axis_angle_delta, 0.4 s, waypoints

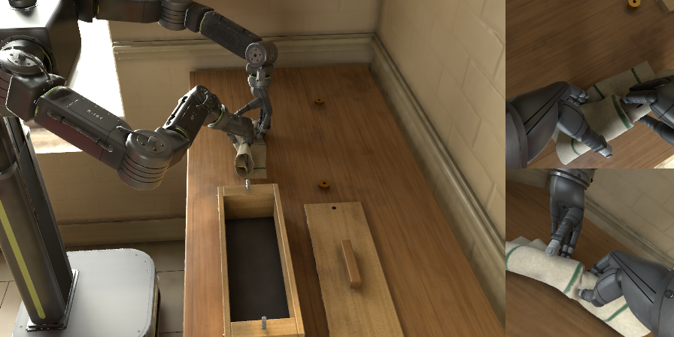R 538 -23 44, 10 19 -98, 99 4 11, 6, tips 12 25 104, 18 48 106, 4 38 104, -10 39 102, -23 43 91. L 555 45 49, -67 -32 -67, -72 3 70, 81, tips 13 10 103, 18 -90 104, 3 -90 105, -10 -89 103, -24 -88 86. Base. Camera 474 -1210 893, 6 78 -62, 100 -8 0

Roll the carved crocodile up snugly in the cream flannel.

right position: -0.4 -0.2 -0.7; rotation: 0.07 -1.00 -0.01 8.5; gripper: 0.1; thumb: 0.1 1.3 -0.4; index: -0.1 -1.1 -0.4; middle: 0.0 0.0 0.0; ring: 0.0 0.0 0.0; little: 0.0 0.0 0.1
left position: 0.0 0.0 -0.1; rotation: -0.96 0.26 0.06 0.3; thumb: 0.0 0.0 0.0; index: 0.0 0.1 0.0; middle: 0.0 0.0 0.0; ring: -0.1 -0.3 -0.2; little: 0.0 0.0 0.0
base: 0.0 0.0 0.0
